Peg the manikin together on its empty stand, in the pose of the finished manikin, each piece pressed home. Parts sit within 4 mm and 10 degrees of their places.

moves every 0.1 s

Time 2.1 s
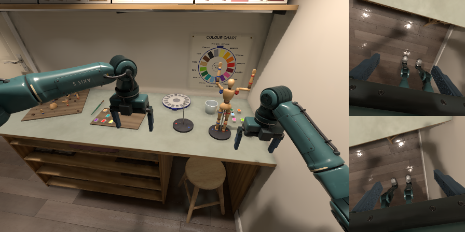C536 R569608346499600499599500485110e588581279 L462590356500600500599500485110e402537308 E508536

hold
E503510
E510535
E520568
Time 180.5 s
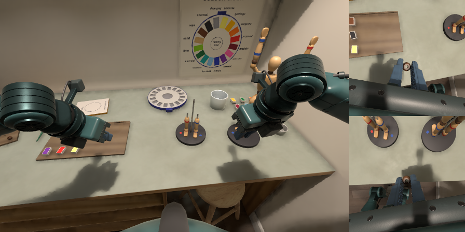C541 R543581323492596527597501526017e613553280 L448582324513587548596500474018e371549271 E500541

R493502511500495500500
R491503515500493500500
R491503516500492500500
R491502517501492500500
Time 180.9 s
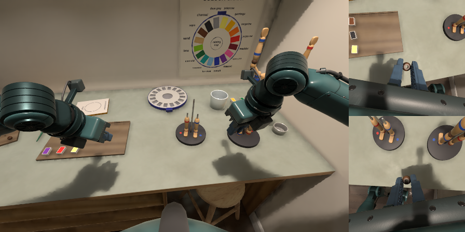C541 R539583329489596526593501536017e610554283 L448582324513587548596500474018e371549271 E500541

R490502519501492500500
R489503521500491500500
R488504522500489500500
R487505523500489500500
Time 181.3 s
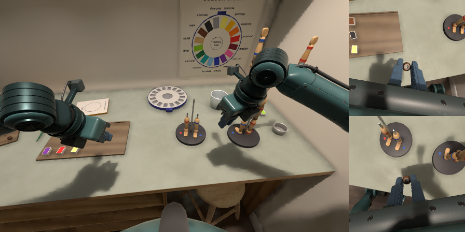C541 R535584338486596524587501549017e605555288 L448582324513587548596500474018e371549271 E500541

R486506524501489500500
R487505524501489500500
R487504524501488500500
R488504523500489500500
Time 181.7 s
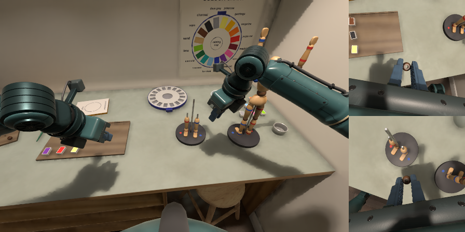C541 R529586348482596522578500563017e598556293 L448582324513587548596500474018e371549271 E500541

R488504523500490500500
R488505522501491500500
R488507519501492500500
R487509516500494500500
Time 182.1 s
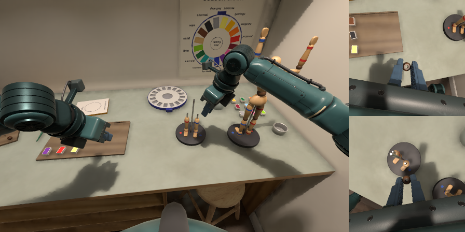C541 R525588356480596520570500571017e591556298 L448582324513587548596500474018e371549271 E500541

R487509515500497500500
R487509513
R489508511
R493505507
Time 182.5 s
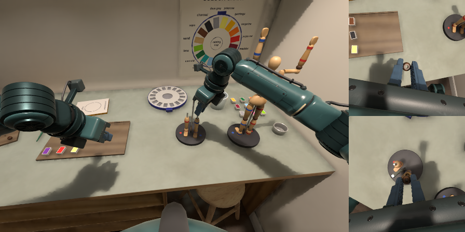C541 R519592362479596519568500573017e585557301 L448582324513587548596500474018e371549271 E500541

hold
hold
hold
R501501499
R501501498
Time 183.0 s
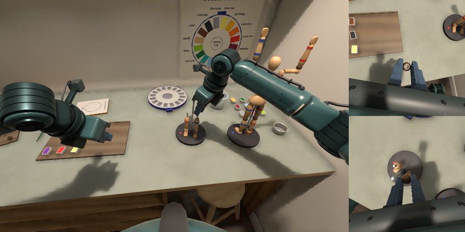C541 R519593362479596519568500573017e584557301 L448582324513587547596500474018e371549271 E500541

R500502499
hold
R500503500
R500503500
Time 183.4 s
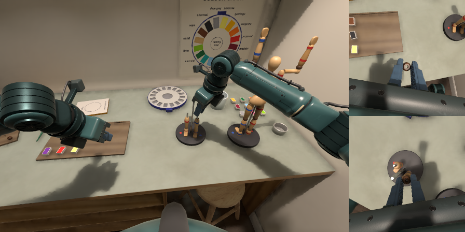C541 R519593362479596519568500573017e584557301 L448582324513587547596500474018e371549271 E500541

R500503500
R500503500
R500503500
R500504500
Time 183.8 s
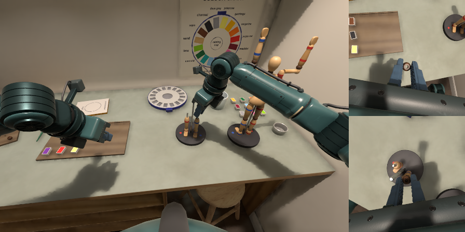C541 R519595362479596519568500573017e584558301 L448582324513587548596500474018e371549271 E500541

R500504500
R501504500
R501504500
R501504500
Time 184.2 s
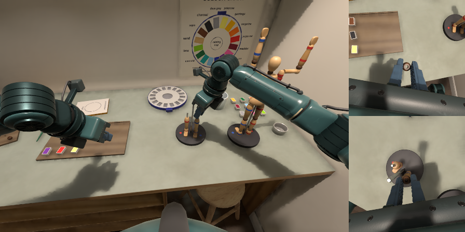C541 R519596362479596519568500573017e585559300 L448582324513587548596500474018e371549271 E500541

hold
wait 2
R500501500
hold
R500502500
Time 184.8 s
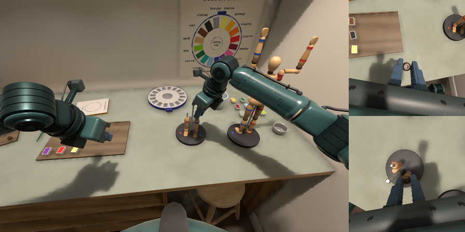C541 R519597362479596519568500573017e585559300 L448582324513587548596500474018e371549271 E500541

R500502500
R500503500
R500503500
R500503500
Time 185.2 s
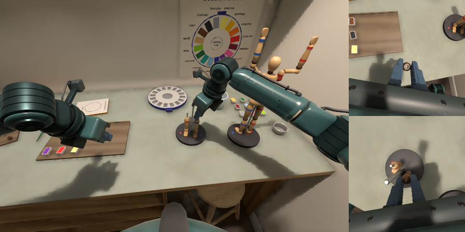C541 R519598362479596519568500573017e585560300 L448582324513587548596500474018e371549271 E500541

R500503500
R500503500
R500503500
R500503500
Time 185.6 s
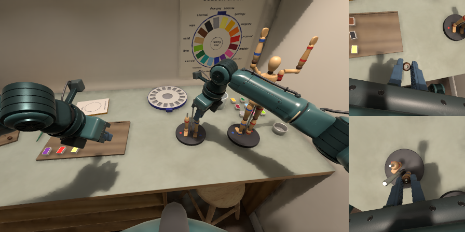C541 R519599362479596519568500573017e585560300 L448582324513587548596500474018e371549271 E500541

R500503500
R500503500
hold
R501504500
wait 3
R500505500
R500506500
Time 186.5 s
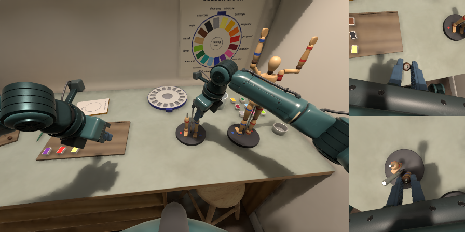C541 R519600362479596519568500573017e585561300 L448582324513587548596500474018e371549271 E500541

R501507500
hold
hold
hold
R501505499
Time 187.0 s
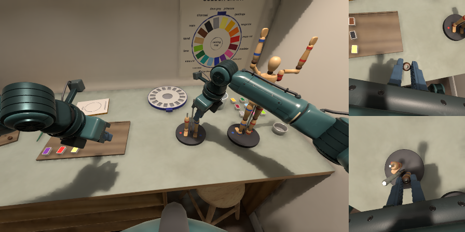C541 R519600362479596520568500573017e585561300 L448582324513587548596500474018e371549271 E500541

R501502499
R500500499
R500498499
R500496499
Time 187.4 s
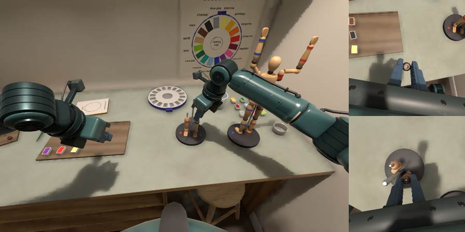C541 R519599362479596519568500573017e585560300 L448582324513587547596500474018e371548270 E500541

R499495499
Re501495501
hold
hold
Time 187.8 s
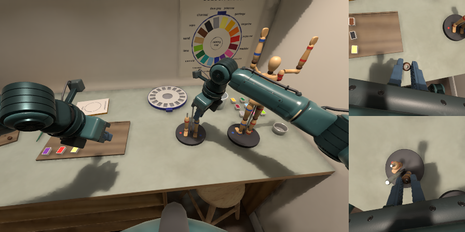C541 R519598362479596519568500573017e585559300 L448582324513587548596500474018e371549271 E500541

hold
R500497499
R500495499
R500493500
R500491500
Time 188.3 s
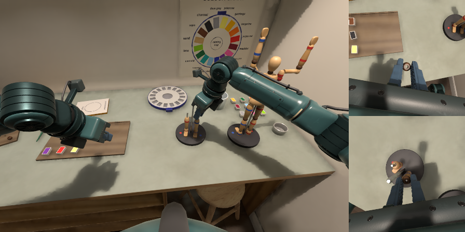C541 R519597362479596519568500573017e585559300 L448582324513587547596500474018e371549271 E500541

R500490500
R500491499
R500493500
R500495500
